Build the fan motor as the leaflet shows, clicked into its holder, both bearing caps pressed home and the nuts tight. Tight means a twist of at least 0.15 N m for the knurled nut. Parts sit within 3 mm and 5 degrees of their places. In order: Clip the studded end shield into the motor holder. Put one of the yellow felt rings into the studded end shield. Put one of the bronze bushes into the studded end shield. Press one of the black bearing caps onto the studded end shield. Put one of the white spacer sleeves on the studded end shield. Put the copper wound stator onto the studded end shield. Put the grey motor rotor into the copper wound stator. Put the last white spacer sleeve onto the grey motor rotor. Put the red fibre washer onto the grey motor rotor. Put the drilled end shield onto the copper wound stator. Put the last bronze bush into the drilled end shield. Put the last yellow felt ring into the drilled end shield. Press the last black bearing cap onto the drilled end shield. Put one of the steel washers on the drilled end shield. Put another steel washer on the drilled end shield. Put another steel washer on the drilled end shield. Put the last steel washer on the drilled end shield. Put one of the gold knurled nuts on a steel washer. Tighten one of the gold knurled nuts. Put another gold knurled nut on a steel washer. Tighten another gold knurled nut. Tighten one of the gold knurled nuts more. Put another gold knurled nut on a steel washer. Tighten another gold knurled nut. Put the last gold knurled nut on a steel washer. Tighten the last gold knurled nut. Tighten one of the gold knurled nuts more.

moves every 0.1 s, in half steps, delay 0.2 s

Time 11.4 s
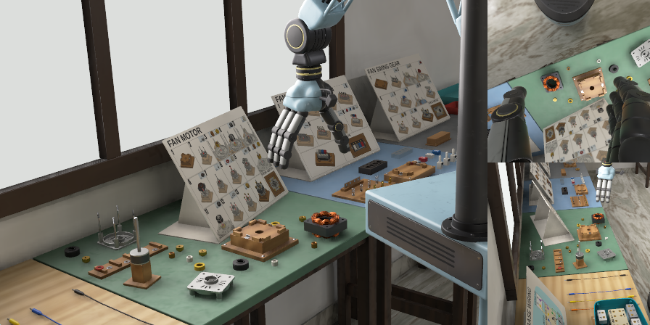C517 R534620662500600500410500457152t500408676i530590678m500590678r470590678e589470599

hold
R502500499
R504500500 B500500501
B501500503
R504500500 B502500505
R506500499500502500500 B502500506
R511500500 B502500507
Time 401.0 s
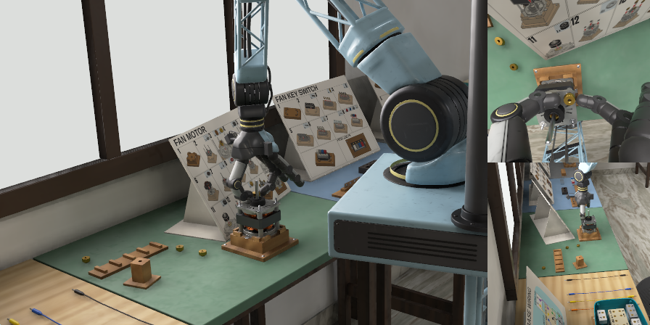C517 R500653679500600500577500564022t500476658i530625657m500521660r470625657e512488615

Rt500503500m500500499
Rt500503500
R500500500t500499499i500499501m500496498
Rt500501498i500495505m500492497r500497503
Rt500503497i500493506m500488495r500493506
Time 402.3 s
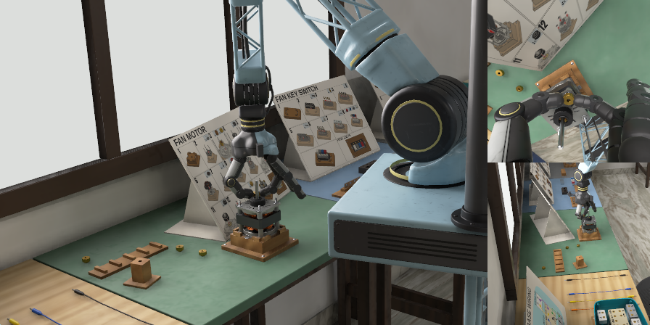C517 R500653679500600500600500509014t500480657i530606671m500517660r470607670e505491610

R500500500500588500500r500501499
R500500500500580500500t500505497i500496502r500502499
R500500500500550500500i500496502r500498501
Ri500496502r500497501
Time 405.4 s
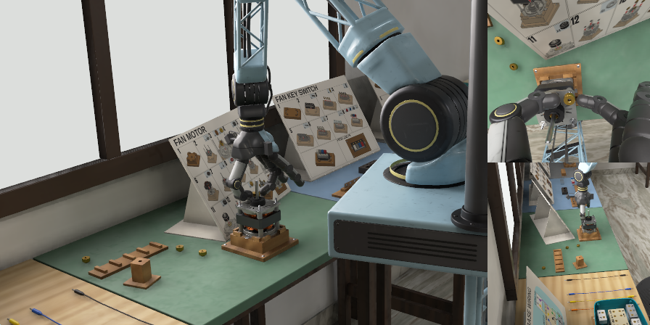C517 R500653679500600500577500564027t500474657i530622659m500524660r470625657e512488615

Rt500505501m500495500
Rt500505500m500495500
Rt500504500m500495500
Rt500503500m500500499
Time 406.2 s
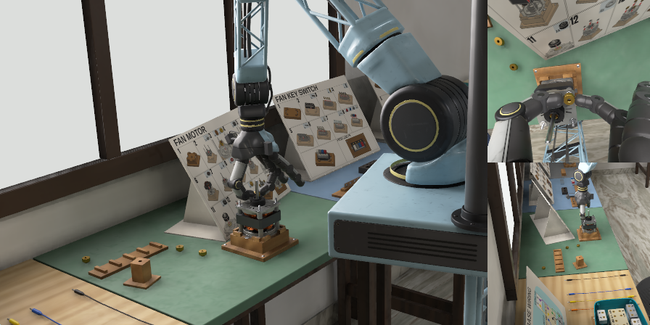C517 R500653679500600500581500559017t500479658i530621660m500519660r470625657e512488614

R499500498500588500500t500504497i500493506r500492506
R499500498500588500500t500505497i500494504m500491496r500492506
R498500501500588500500i500496503r500492506
R500500500502586499500i500496503r500492505
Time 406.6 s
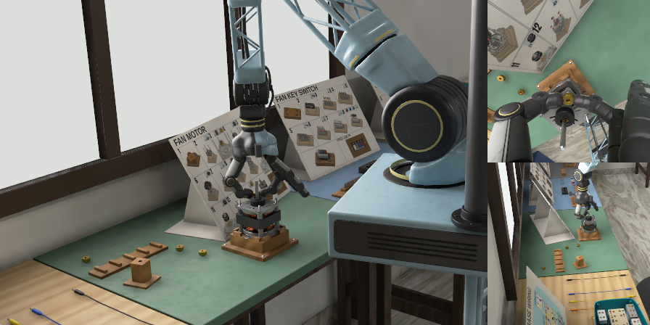C517 R500653679500600499600500500014t500479657i530612667m500517659r470615664e504491609

R500500500502586499500i500494503r500492505
R500500500500568500500i500498502r500492505
R500500500500532500500i500498501r500492505
Ri500495503r500492504
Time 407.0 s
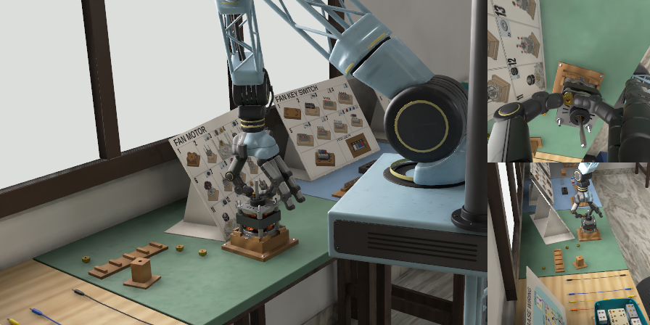C517 R500653679500600500582500443014t500479657i530606671m500517659r470606671e496496604

R500498500500500500500i500495503r500493504
Rr500494503
hold
Rt500503499m500495499r500499500
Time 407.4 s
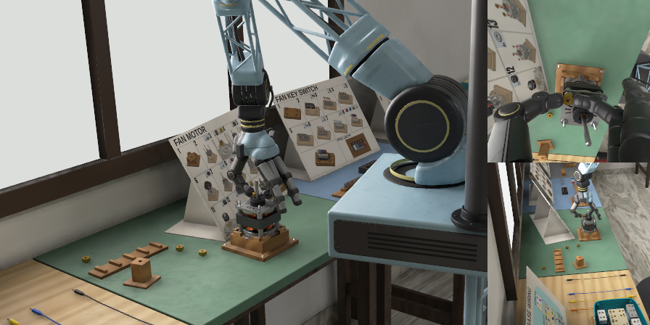C517 R500653679500600500580500440014t500479657i530603673m500517659r470597676e496496604

Rt500500499i500501500m500499500r500503499
Rt500499500m500500499
Rm500501499r500502499
Rt500499500i500500499
Rt500499500i500499500m500501500
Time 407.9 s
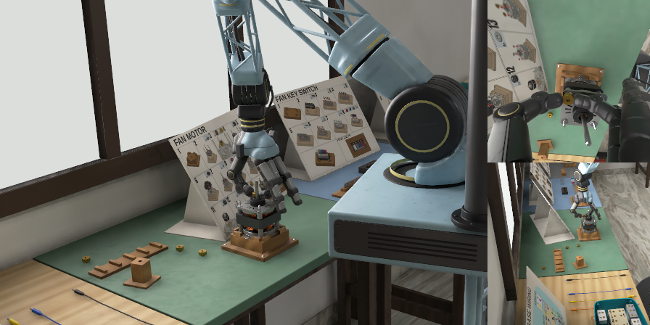C517 R500653679500600500580500441017t500478658i530604673m500518660r470598675e496496604

Rt500495500m500504500
Ri500499500m500504500
Rt500497500i500509494r500506497
Ri500519487m500502500r500516491
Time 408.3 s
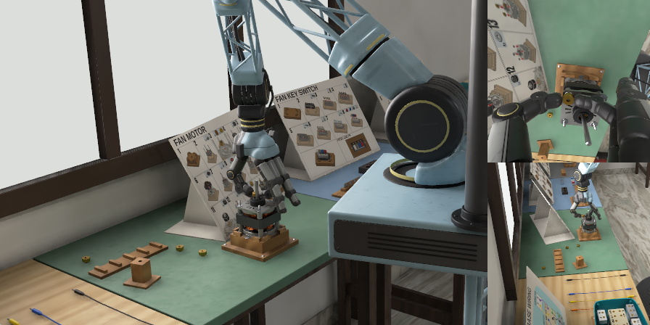C517 R500653679500600500580500441022t500475658i530597677m500521660r470598675e496496604

R500500500500480500500i500521487r500518489
R502500499500444500500i500522484r500515490
R502500499500420500500t500501500i500515488r500511491
R500500500500414500500i500508494r500508493
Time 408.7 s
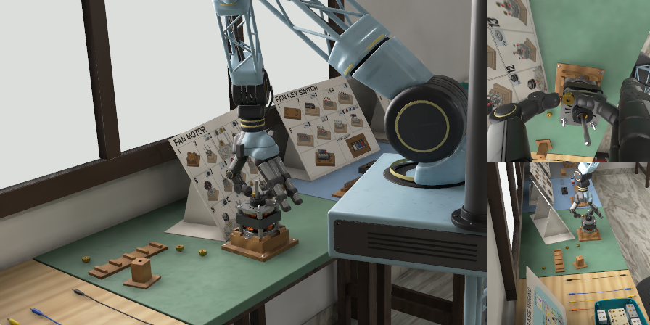C517 R500653679500600500590500457027t500473657i530615666m500523660r470616664e498494605

R498500501500412500500i500505496
R500498500500412500500
R503498501500414500500
R500498500500414500500i500501499
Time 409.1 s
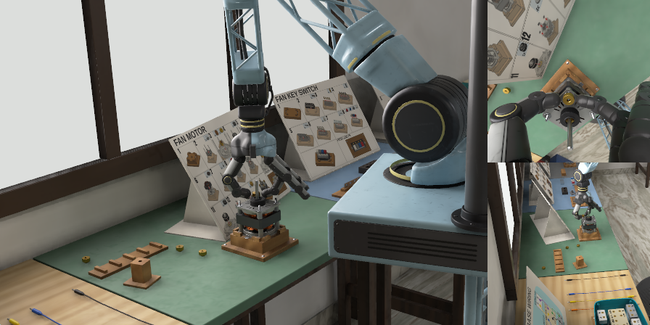C517 R500653679500600500599500514026t500474657i530623658m500523660r470624658e506490611

R498500501500432500500
R500500500498468501500
hold
hold
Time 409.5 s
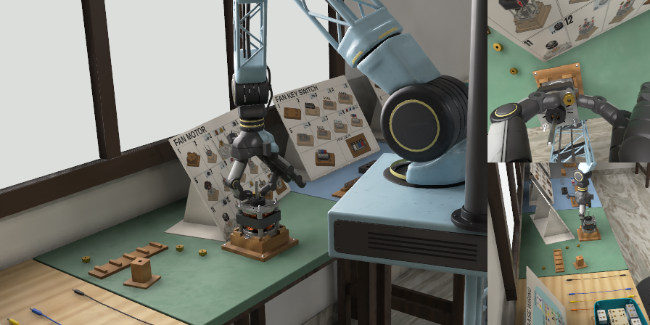C517 R500653679500600500577500564026t500474657i530625657m500523660r470624657e512488615

Rt500501500m500499500
Rt500505500m500495500
hold
Rm500495500
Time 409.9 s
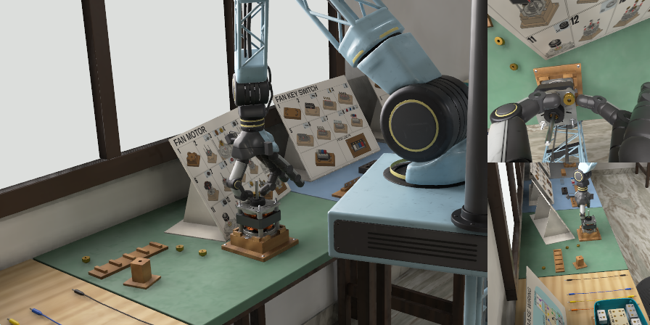C517 R500653679500600499577500564023t500476657i530625657m500522660r470624657e512488615

Rt500503500m500495500
Rt500499500m500501500
Rt500500499i500499501m500497498r500499501
Rt500502498i500495504m500493496r500493506
R500500500500506500500t500504498i500493506m500490496
R499500498500536500500i500493506m500491496r500492506
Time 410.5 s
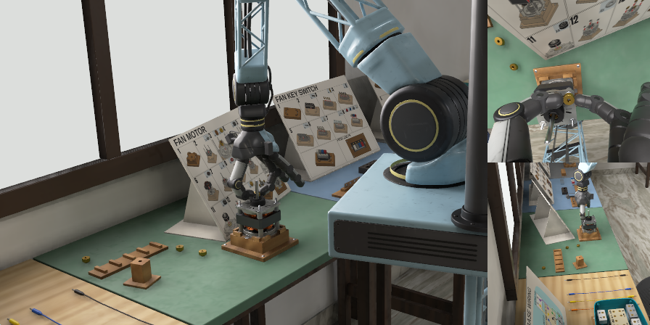C517 R500653679500600499577500563017t500479657i530624657m500519660r470624658e512488615

R499500498500570500500t500505498i500492506m500491496r500492506
R499500498502586499500i500492506r500492506
R499500498502588499500t500505498i500492506r500492505
R500500500500588500500i500492505r500492505
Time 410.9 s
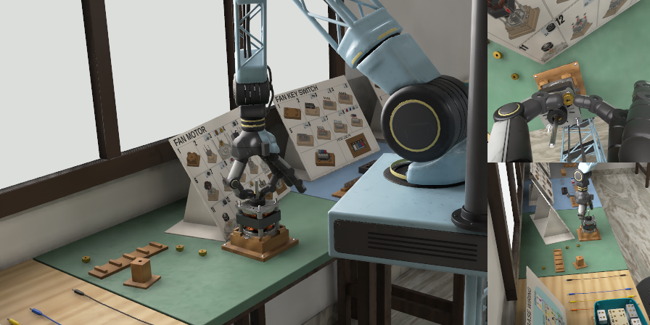C517 R500653679500600499594501533014t500479657i530615665m500517659r470613666e507490611

R500500500500588500500r500492505
R500500500500588500500r500492505
R500500500500580500500i500495503r500493503
R500500500500550500500i500494503r500496502
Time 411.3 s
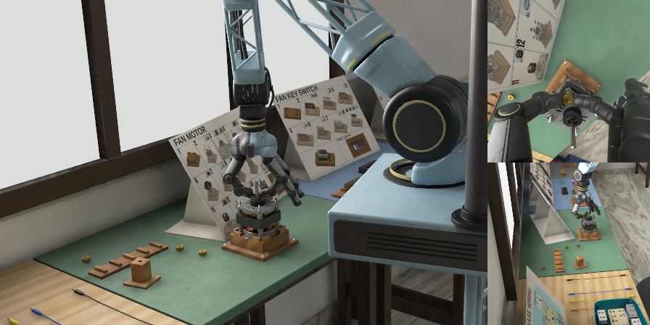C517 R500653679499600500595501468014t500480657i530605671m500517659r470604672e499494606

Rr500497501
Ri500497502r500496501
Ri500496502r500497501
R500500500499500498500t500504498i500497501m500493497
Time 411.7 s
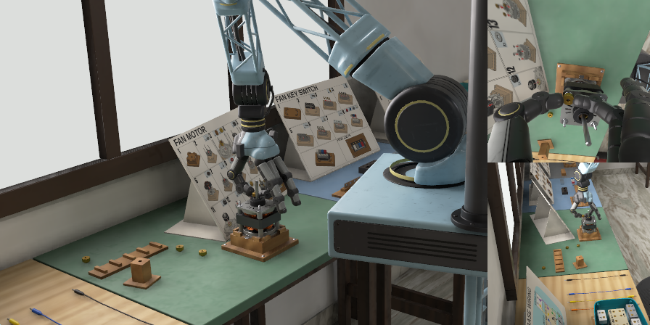C517 R500653679499600500580501440014t500479657i530599674m500517659r470597675e496496604

Rt500501499i500500499m500498499r500502500
Rt500499500i500503498m500501500
Ri500503499
Rt500499500
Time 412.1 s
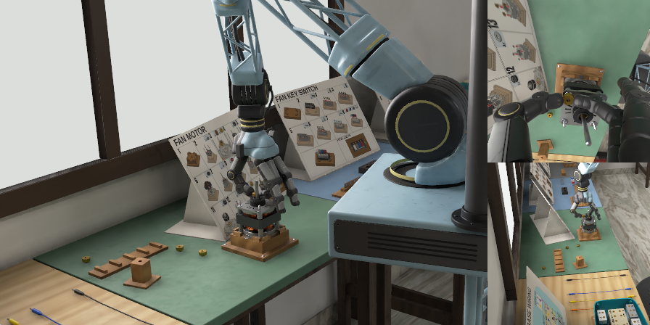C517 R500653679500600500580500441016t500479657i530598675m500518660r470597676e496496604

Rt500499500m500501500
Rt500497500m500503500
Rt500495500m500504500
hold
Rt500498501i500512493m500502500r500513492
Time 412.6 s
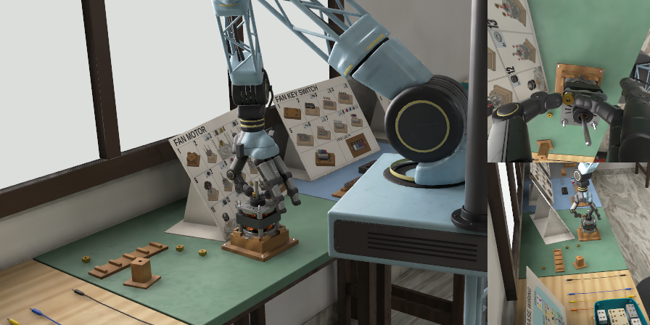C517 R500653679500600500580500441020t500477657i530600674m500520660r470597676e496496604

R500500500500494500500t500500501i500516490r500516491
R502500499500464500500i500519487m500501500r500516490
R500500500500430500500r500514490
R500498500501414502500i500508493r500510492
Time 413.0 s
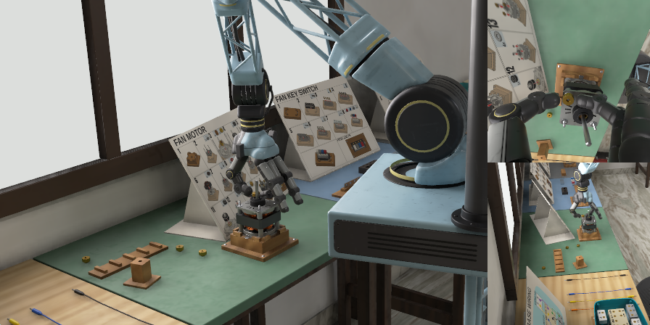C517 R500653679500600500583500445026t500474658i530612667m500523660r470611668e497495605

R500498500501412502500i500505496r500508493
R500498500500412500500i500504496r500504496
R500500500500412500500r500505496
R500500500500414500500i500502498r500503497
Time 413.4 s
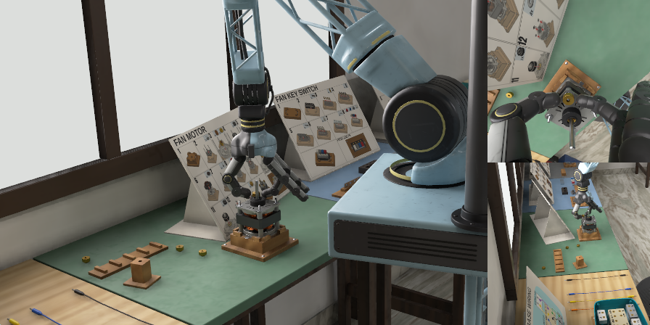C517 R500653679500600500600500505026t500474658i530622659m500523660r470620661e505491610

R502500499500420500500r500504496
R500500500500450500500r500502498
hold
hold
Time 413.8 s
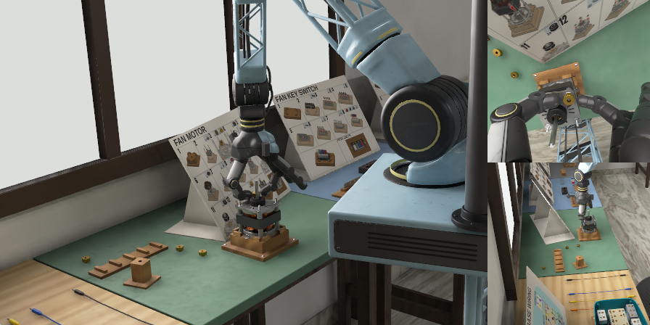C517 R500653679500600500579500562026t500474658i530625657m500523660r470624657e512488615

hold
R500500500500500500500t500502500m500498500
Rt500505500m500495500
Rt500505500
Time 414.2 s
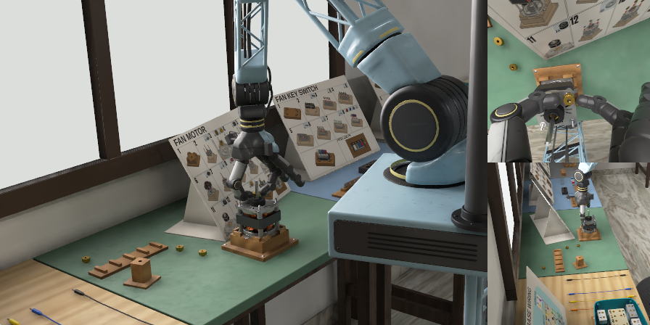C517 R500653679500600500577500564025t500474658i530625657m500523660r470625657e512488615

Rt500504500m500495500
Rt500503500m500501500
Rt500503500m500501500
Rt500500499i500499501m500496498r500498501
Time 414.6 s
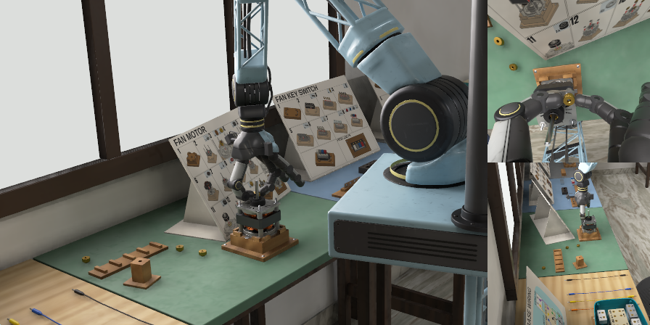C517 R500653679500600500577500564017t500480658i530625657m500520660r470625657e512488615

Rt500501498i500493506m500491497r500493506
R502500499500506500500t500503497m500488495r500493506
R500498500500536500500i500492506m500490495r500492506
R499498498500570500500t500505498i500492506m500491496r500492506
R499500498500586500500i500492506m500491496r500492506
R499500498500588500500i500492505r500492505
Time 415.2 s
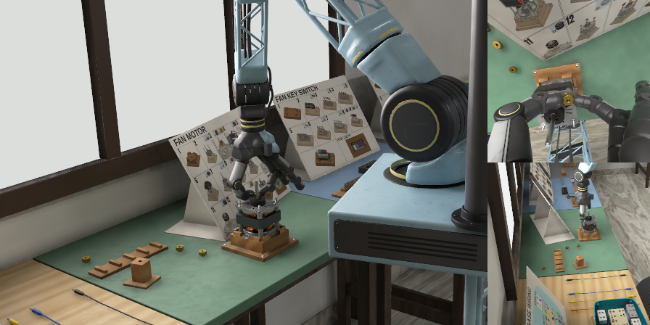C517 R500653680500600500588500548014t500479657i530617663m500517660r470616664e509489613

R500498500500588500500i500492505r500492505
R500498500500588500500i500492505r500492505
R500500500500588500500t500506497i500492505r500492505
R500500500502580499500i500492504r500491504
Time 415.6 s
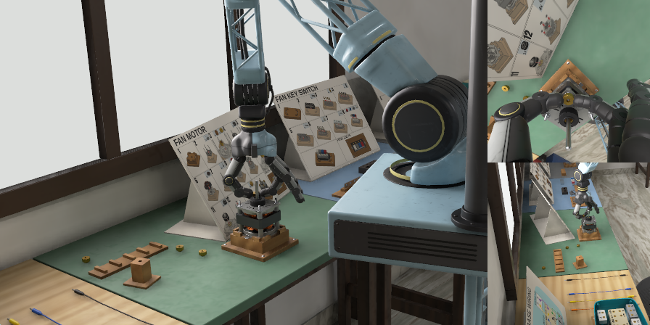C517 R500653679500600500599500484014t500479658i530607670m500517660r470606670e501493607

R500498500502550499500
R500498500i500495502r500495502
hold
hold
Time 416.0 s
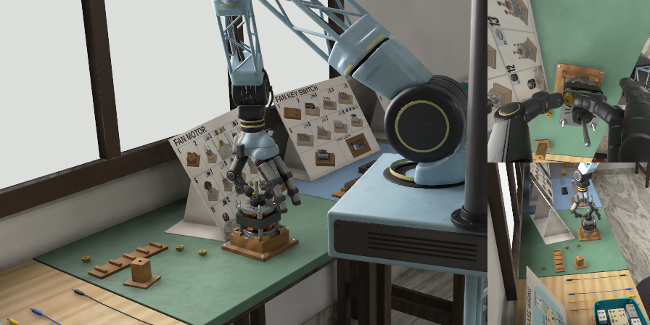C517 R500653679500600500580501440014t500480658i530598675m500517660r470596675e496496603

Rt500504498m500493497
Rt500501499m500497499
Rt500499500i500501500m500501500r500501500
hold
Rt500499500
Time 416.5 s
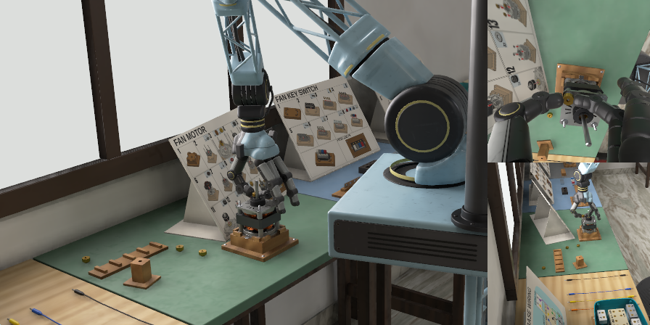C517 R500653679500600500581500441017t500478658i530597675m500518660r470596676e496496603

Rt500499500m500501500
Rt500497500m500503500
Rt500495500i500509495m500506499r500509495
Ri500516490m500504500r500517490
Rt500498500i500516490r500519489
R500500500500494500500i500516489r500518488
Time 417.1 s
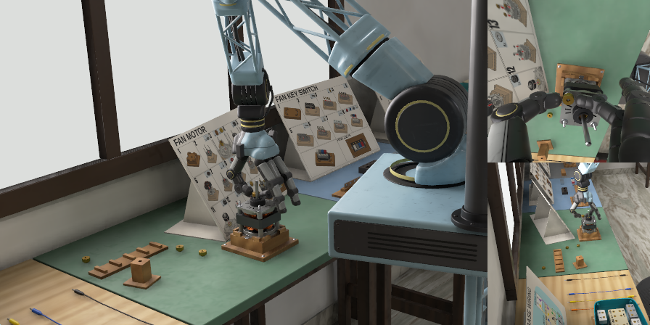C517 R500653679500600500581500441026t500474658i530605671m500523660r470604672e496496603

R500500500500464500500t500501500i500511492r500512491
R500500500500430500500i500509493r500507494
R503500501500414500500
R502500499498412501500i500503497r500502498
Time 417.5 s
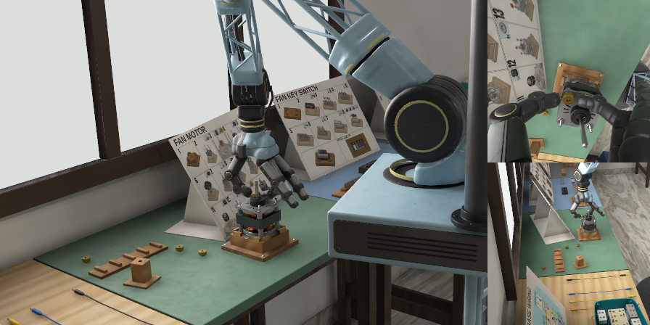C517 R500653679500600500593500464026t500474658i530621660m500523660r470622659e499494606

R499498498498414501500r500502498
R498498501500414500500i500501499
R500500500500412500500r500503497
R500500500500418500500
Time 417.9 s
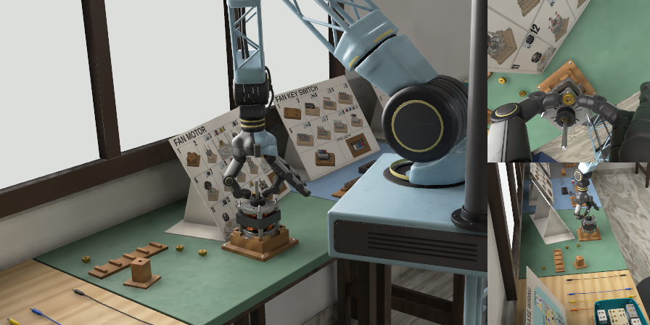C517 R500653679500600500596500529026t500474658i530624657m500523660r470622659e507490612

R500500500500450500500
Rr500504496
hold
hold
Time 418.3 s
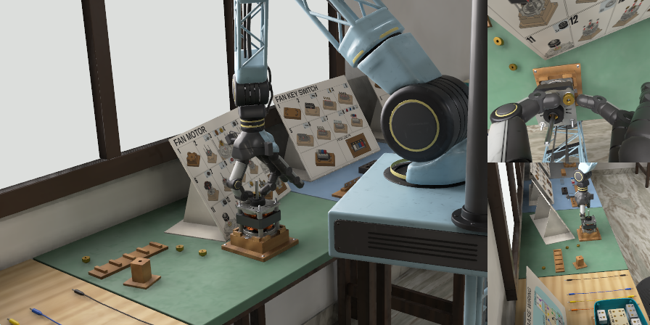C517 R500653679500600500577500564026t500474658i530625657m500523660r470622659e512488615

hold
Rt500503500m500496500r500503498
Rt500505500m500495500
Rm500495500
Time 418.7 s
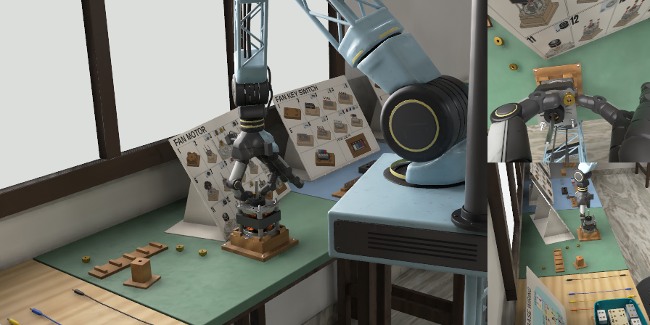C517 R500653679500600500577500563023t500476658i530625657m500522660r470623658e512488615

Rt500504500m500495500
Rt500503500m500500499
Rt500498500m500498499
Rt500500499i500498502m500495497r500498502
Rt500502498i500493506m500491496r500493506
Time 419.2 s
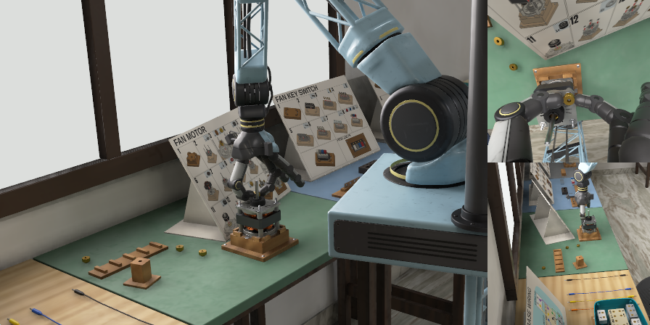C517 R500653679500600500577500563017t500479658i530625657m500519660r470625657e512488615

Rt500505497i500493506m500489495r500493506
Rt500504498i500492506r500492506
R499498498500518500500t500505498i500492506m500490496r500492506
R499498498500554500500i500492506r500492506
R499498498500580500500i500492505r500492505
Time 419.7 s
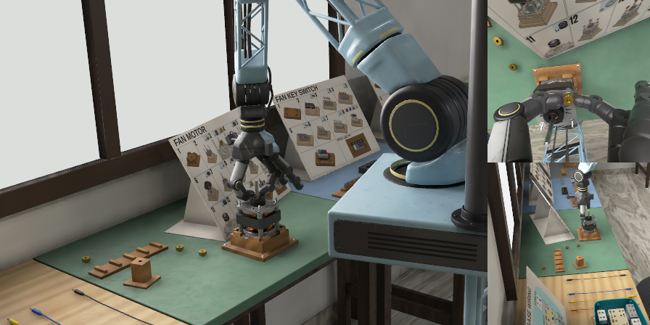C517 R500653679500600500578500562014t500479657i530616664m500517660r470616664e511488614

R497498499500588500500i500492505r500492505
R500500500500588500500i500492505r500492505
R500500500502588499500i500492505r500492505
R500498500502588499500i500493504r500493504
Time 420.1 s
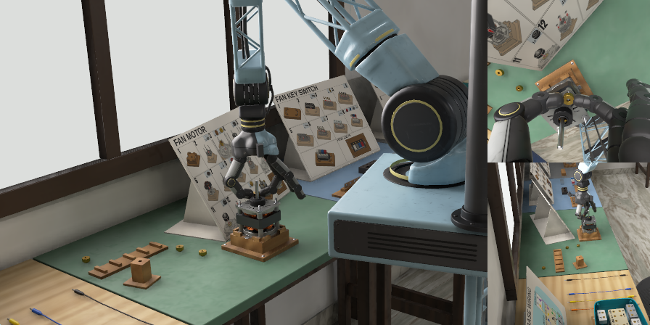C517 R500653679500600499600500509014t500480657i530606671m500517660r470606671e504492609

R500498500500588500500
R500500500500568500500
R500500500500532500500
hold
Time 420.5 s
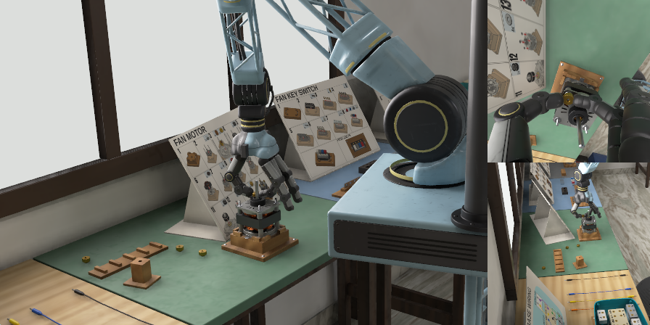C517 R500653679499600500585500447014t500479657i530599675m500516660r470599675e496496604

Ri500498500m500491495r500499500
hold
Rt500502499i500501500m500495498
Rt500499500m500499500r500501500
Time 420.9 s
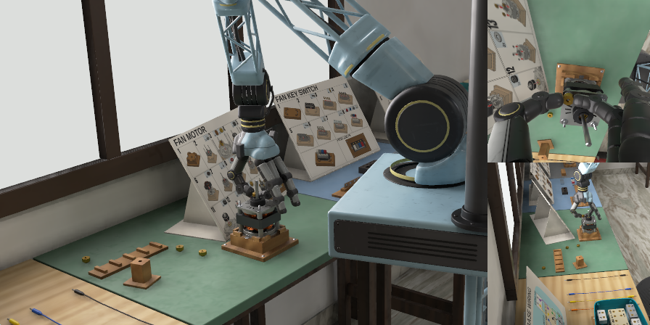C517 R500653679499600500580500440014t500479657i530597675m500516660r470597675e496496604

Rm500501500
hold
Rt500499500m500501500
Rm500501500
Rt500495500i500502499m500505499r500502499
Rt500494500i500513492m500506499r500514492
Rt500496500i500519488m500504500r500519487
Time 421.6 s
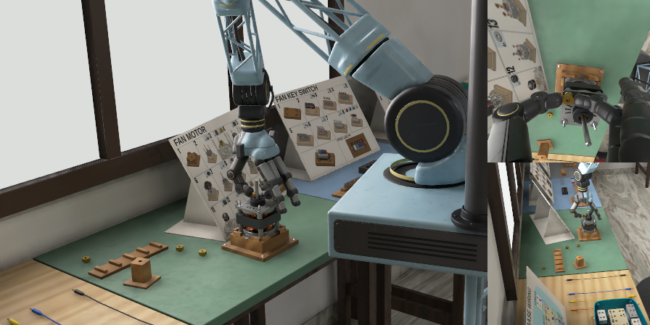C517 R500653679499600500580500441019t500477658i530599675m500519661r470598675e496496604

Rt500499500i500518487r500517488
R500500500500480500500t500501500i500511491r500511492
R500500500500446500500i500505496r500508493
R501498502500420500500r500505495
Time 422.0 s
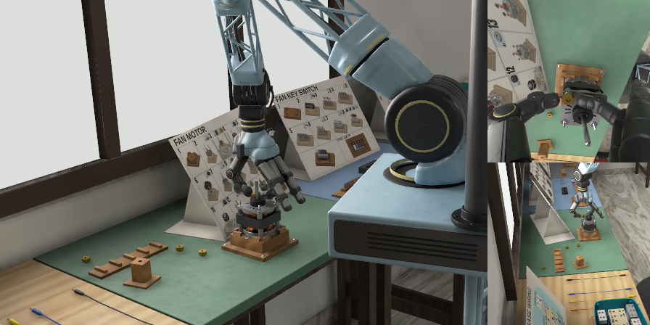C517 R500653679499600500581500442028t500473657i530617664m500524660r470617663e497496604

R501498502500412500500
R500500500500412500500i500505496r500503498
R499500498500414500500i500504496
R499498498500414500500
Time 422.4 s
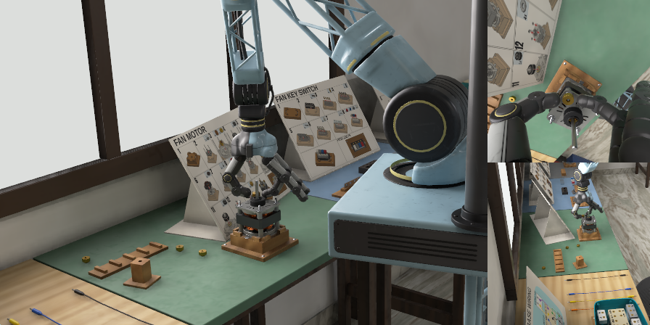C517 R500653679500600500600500497027t500474658i530621660m500524660r470624657e504491610

R500498500500412500500
R501500502500432500500
R500500500500468500500
R499500498
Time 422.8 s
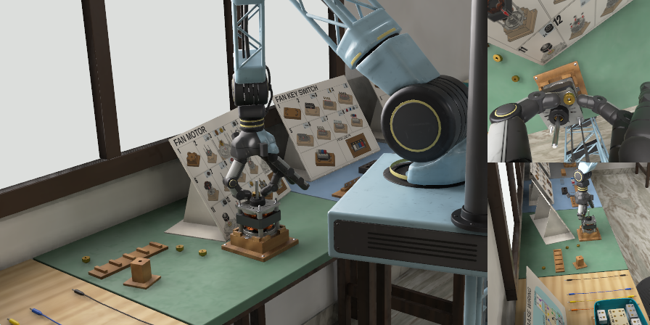C517 R500653679500600500581500558027t500474658i530624657m500524660r470625657e511488614

hold
hold
hold
hold
